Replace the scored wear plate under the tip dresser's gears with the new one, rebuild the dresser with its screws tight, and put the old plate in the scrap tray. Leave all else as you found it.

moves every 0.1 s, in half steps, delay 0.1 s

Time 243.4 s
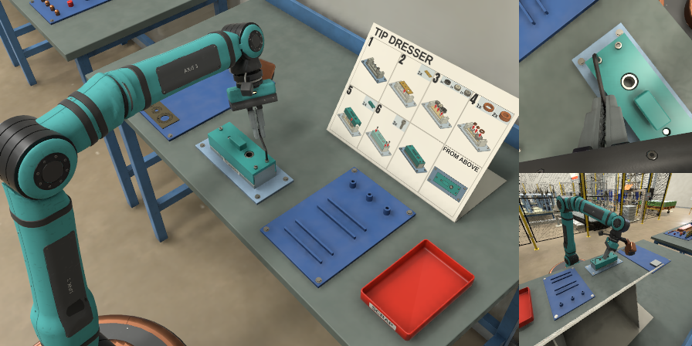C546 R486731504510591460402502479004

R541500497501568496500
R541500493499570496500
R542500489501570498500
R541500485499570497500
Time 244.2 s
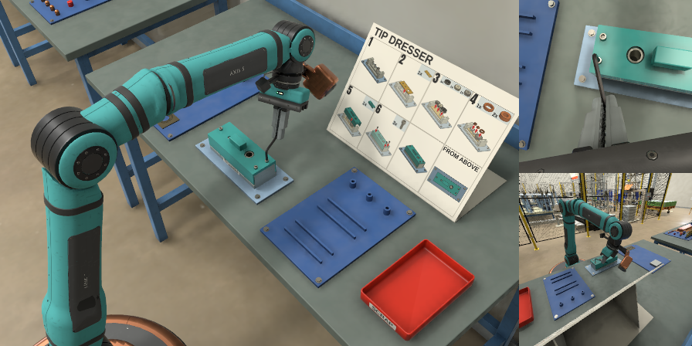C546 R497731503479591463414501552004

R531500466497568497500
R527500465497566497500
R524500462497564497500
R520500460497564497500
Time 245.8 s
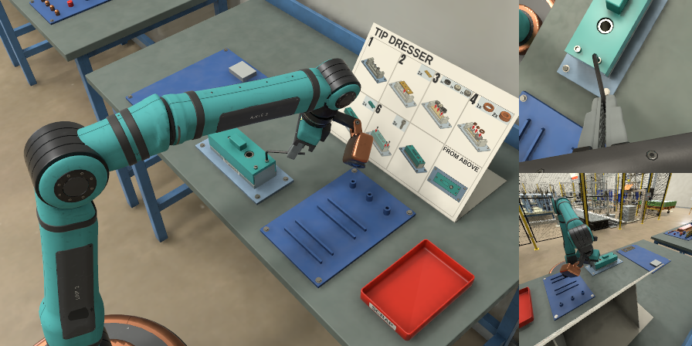C546 R504731487459591508520500598004

R488500468493534502500
R487500470493532502500
R487500470495528502500
R486500472495526502500
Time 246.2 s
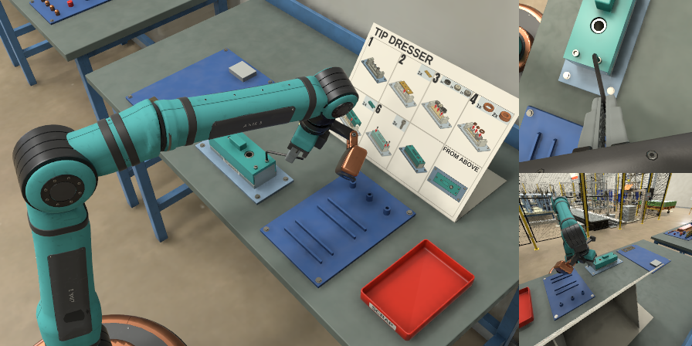C546 R503731485461591515537501593004

R486500474495522502500
R489500477495516502500
R490500482
hold
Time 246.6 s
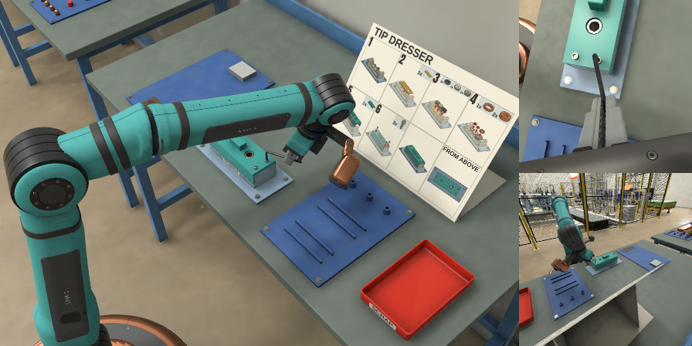C546 R502731483463591519548501588004

hold
hold
R497500497495488502500
R502500507495476502500
R504500512496468501500
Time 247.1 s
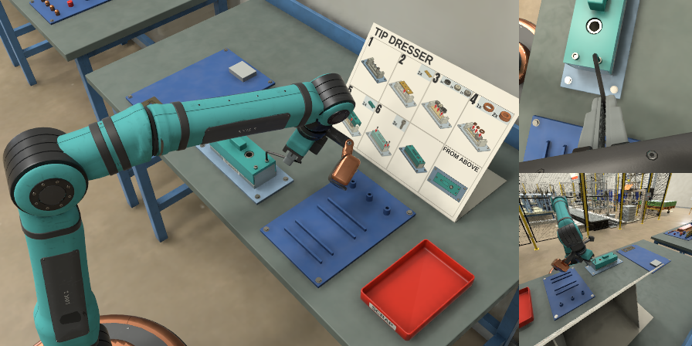C546 R502731483462591518547501588004

R505498515497468501500
R505496510498476499500
R502492505
R499486502
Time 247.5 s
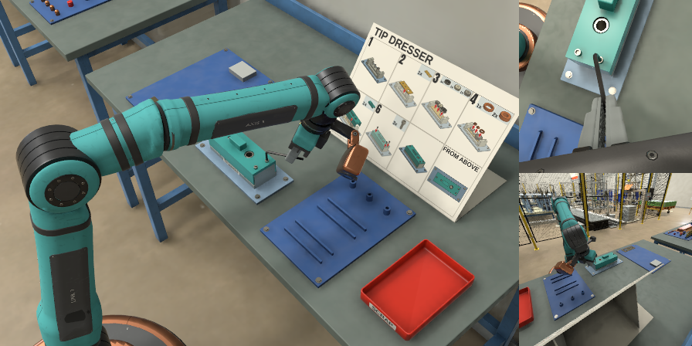C546 R503731485459590511533503595004

R498482499
R498478499
R497478501500496500500
R499482515500468500500
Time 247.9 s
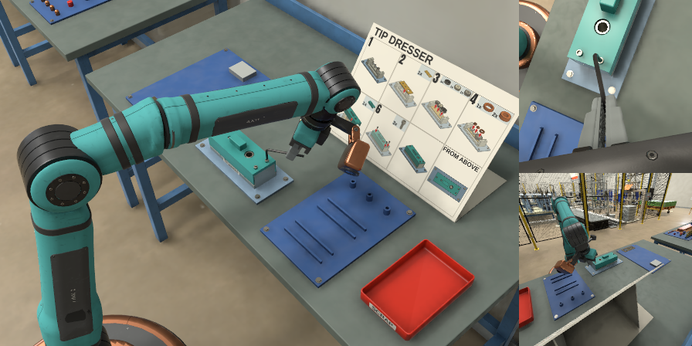C546 R504729485459591511531503595004

R498488529500436500500
R492494546498406499500
R485498554498390499500
R476498555500380500500
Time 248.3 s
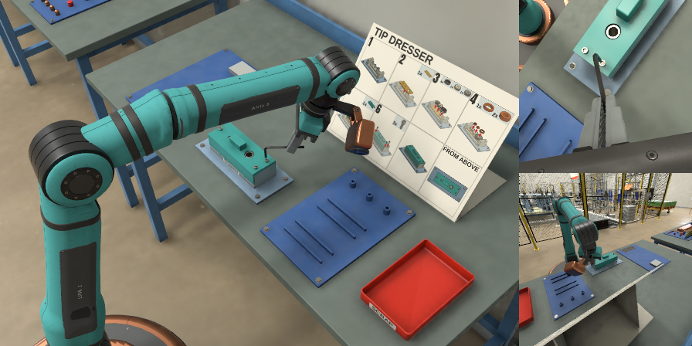C546 R503728490459591496498503600004

R467498552500376500500
R458498549500376500500
R449496544500376500500
R441496535500376500500
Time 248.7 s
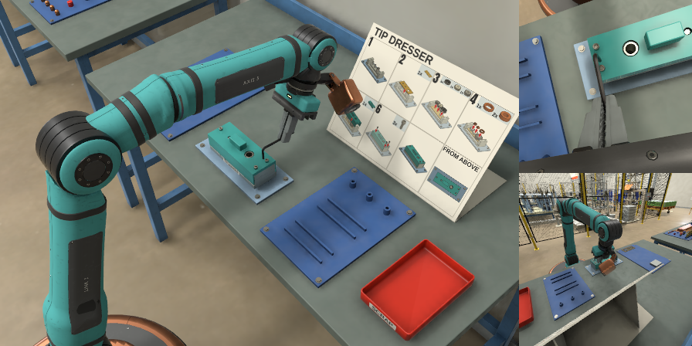C546 R499728498470591471436504576004

R436496526500376500500
R431498516500376500500
R429498509500376500500
R427498498500376500500
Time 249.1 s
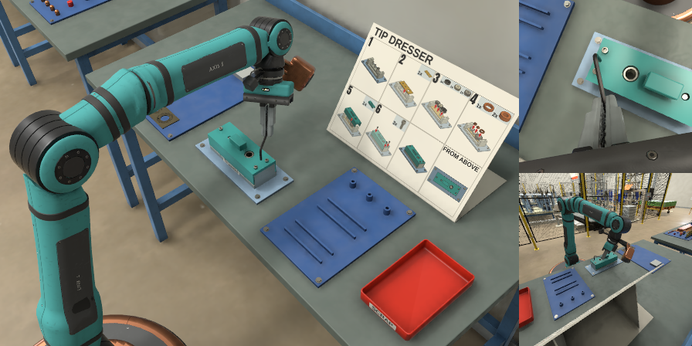C546 R489728502495591459402504519004

R428496488500376500500
R431498474500374500500
R436498465500374500500
R443498457500374500500
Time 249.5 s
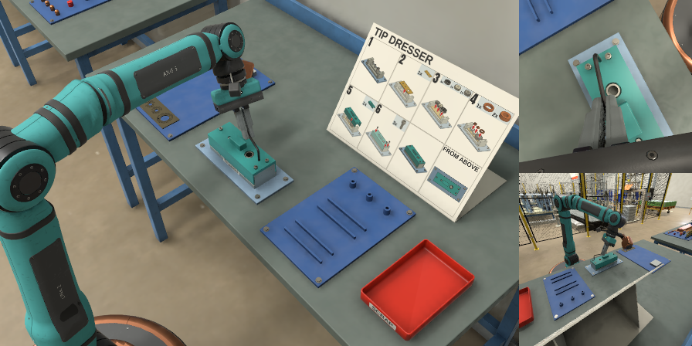C546 R478728500523591465412503452004

R449498451500376500500
R458498443500376500500
R466498439500378500500
R476498441500388500500
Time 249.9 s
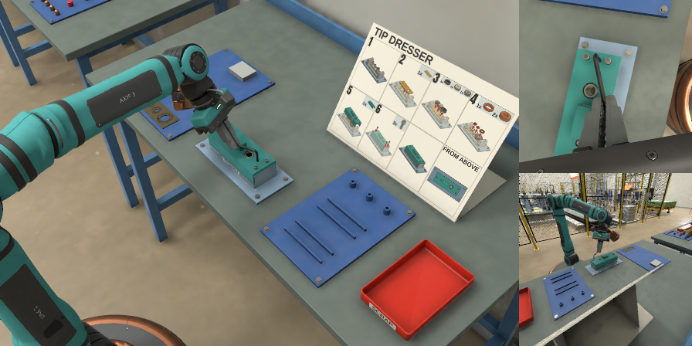C546 R470728493540591487462503407004

R484498448500404500500
R491498465500436500500
hold
hold
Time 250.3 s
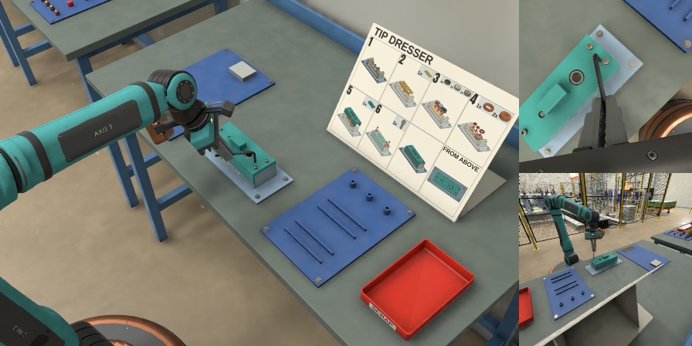C546 R468728485541591507510503401004

hold
R499498497500498500500
hold
hold
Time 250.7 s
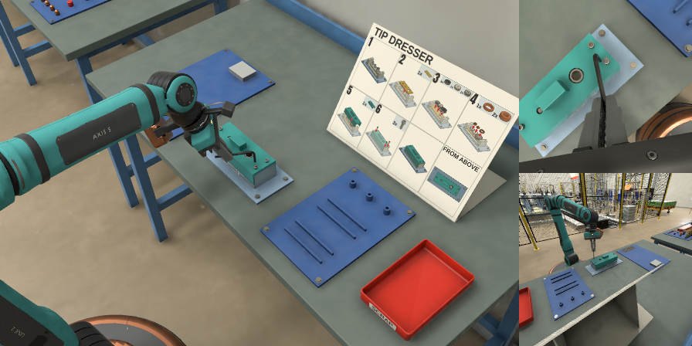C546 R468728485541591509514503401004

hold
R500504489504498499500
R502510482507498498500
R500512481507498498500
R500510487
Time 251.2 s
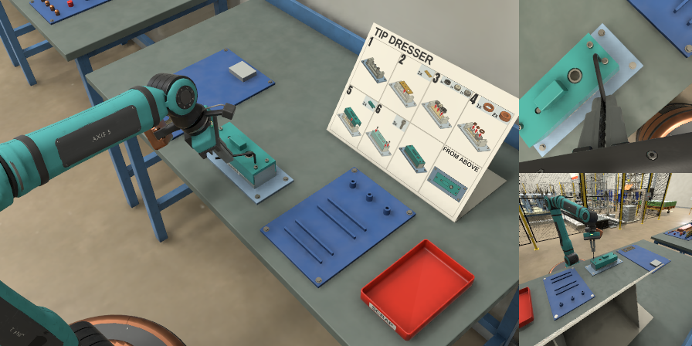C546 R468729484541591510514505401004

R499506496
R498504499
R498502499500502500500
R498500499500506500500
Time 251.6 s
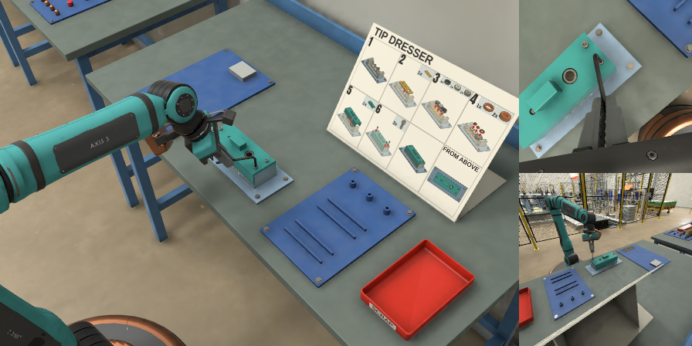C546 R468731483541590512515506401004

R499500504500514500500
R499500510500522500500
R499502515500528500500
R499502515500530500500
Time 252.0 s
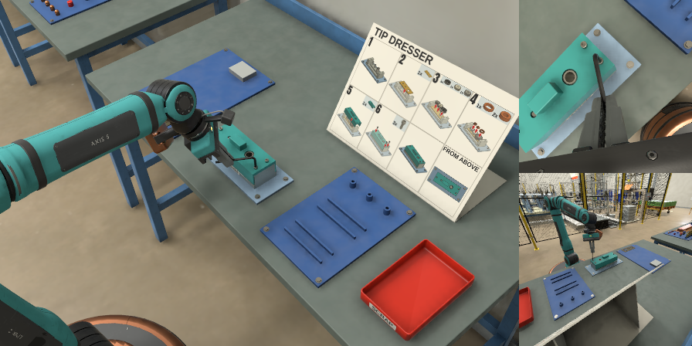C546 R468731483542590510509506401004

R501502515501530503500
R500498513502528501500
R500498506502514501500
R501500498501498498500
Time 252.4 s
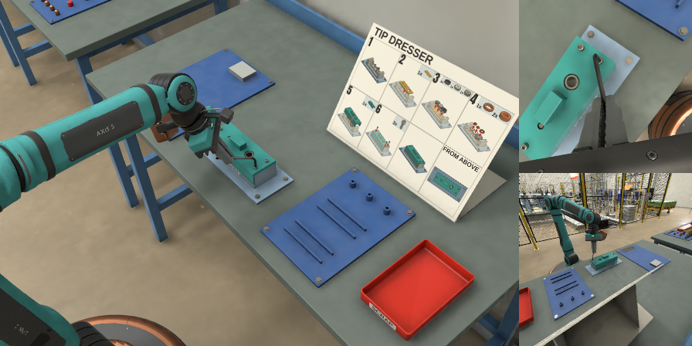C546 R468731486542591502492506401004

R498500493501486498500
R499502491501482498500
hold
R499500496
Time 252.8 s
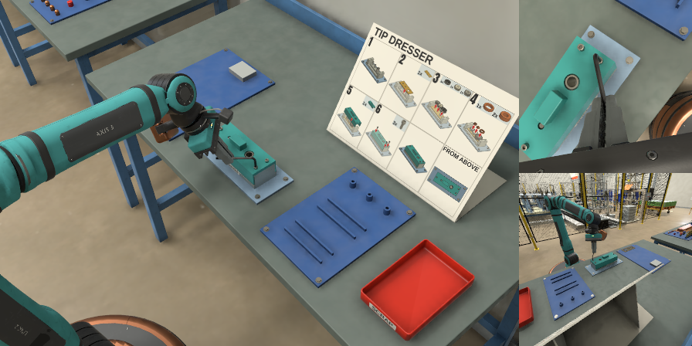C546 R468731485543590504495507400004

hold
R501500498501498503500
hold
hold
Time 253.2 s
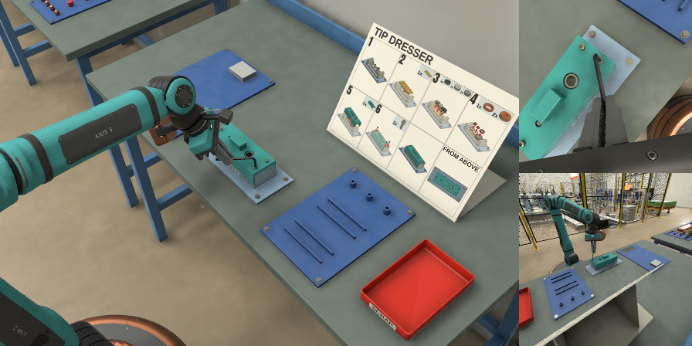C546 R468732485543590505498506400004

hold
R501500504499508502500
R501500509499516502500
R502500513500526500500
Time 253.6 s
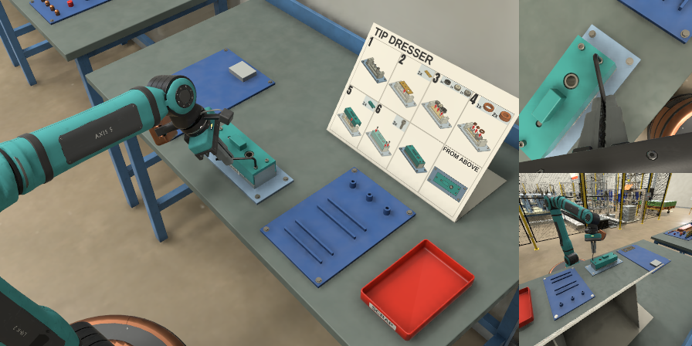C546 R468731485543590504496506400004

R502500518502532501500
R503500520502538501500
R507500524502544501500
R508500524502548501500
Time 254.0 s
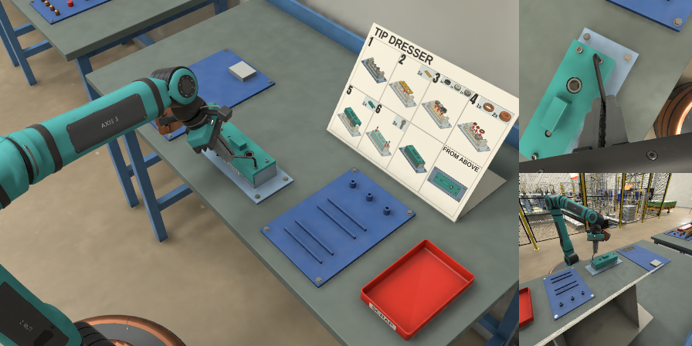C546 R468731488543590496479506402004

R510500525503550499500
R514500526503554499500
R516500527503556499500
R520500526501560498500
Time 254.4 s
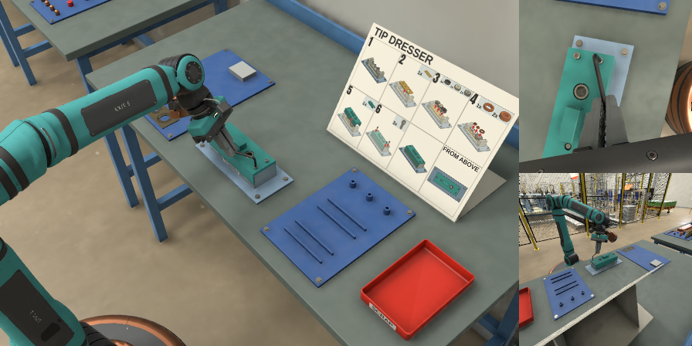C546 R470731492540590485453506412004

R523500525501560498500
R526500524501562498500
R528500523503564499500
R531500519503566499500
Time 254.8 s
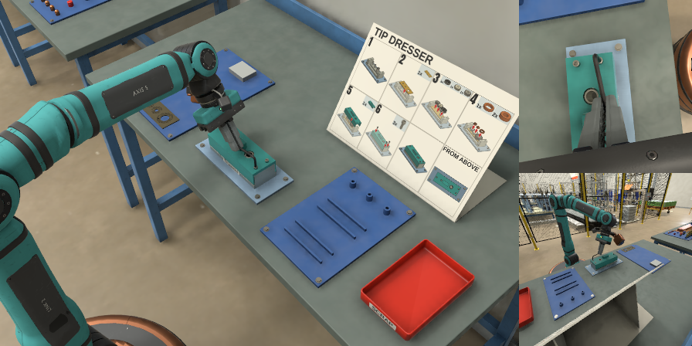C546 R473731496532590472426505433004

R534500518501568498500
R537500515501568498500
R540500512501570498500
R542500508501570496500
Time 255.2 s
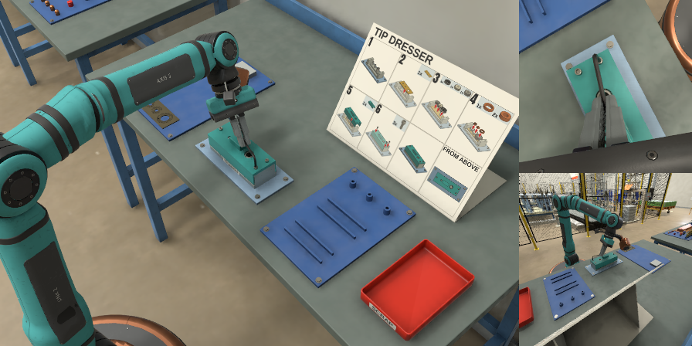C546 R477731498520590462407505464004

R541500504501570496500
R542500500501568496500
R542500496501568496500
R543500492501568496500
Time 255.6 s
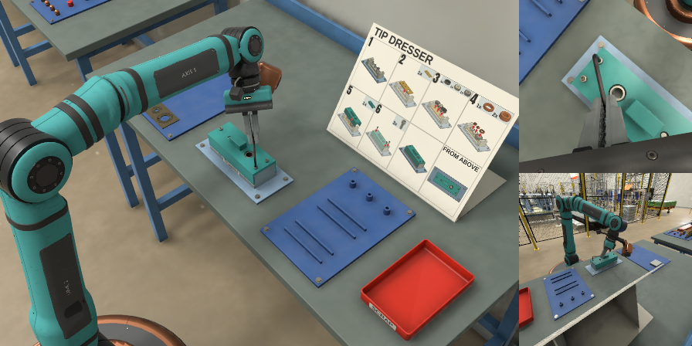C546 R483731499505590457400505500004

R543500487499568496500
R542500483499568497500
R539500480499568497500
R538500475499566496500
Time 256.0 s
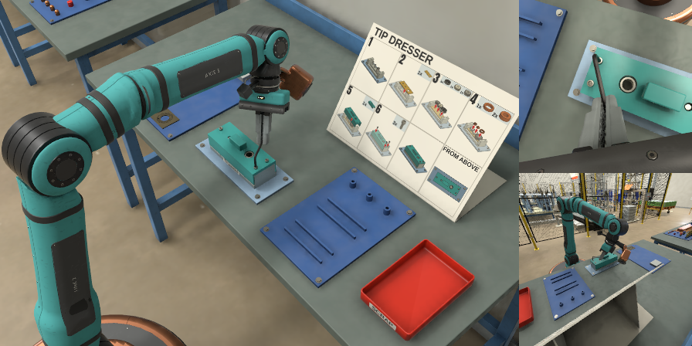C546 R488731498489590459407505536004

R535500472499564496500
R532500469498564495500
R530502468497562497500
R527502465497560497500
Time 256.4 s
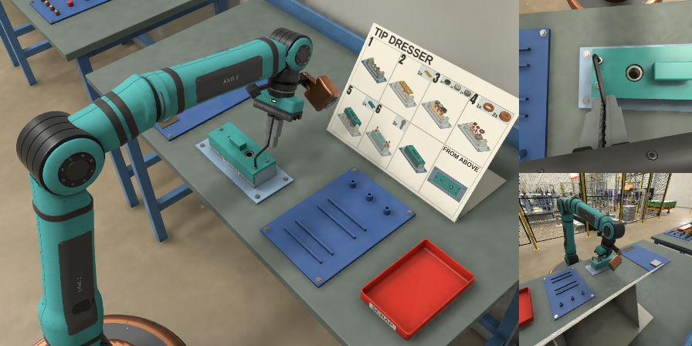C546 R492731496475590465425505566004

R523502464497558497500
R521502463497556497500
R518500462497554497500
R516500461496552499500
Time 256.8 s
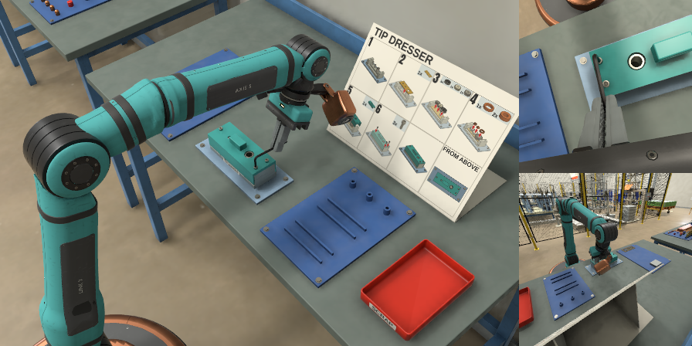C546 R495731492466590474449505586004

R511500462496550499500
R509500461496548499500
R507500462496546499500
R505500461494542498500
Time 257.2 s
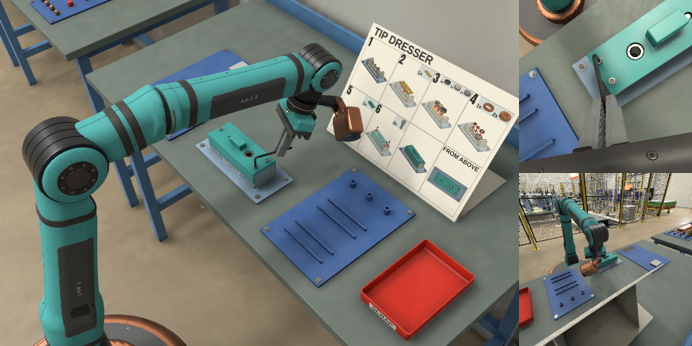C546 R497731489460590485473504596004

R504500463494540498500
R502502465494536500500
R499502466494534500500
R499502468496532501500
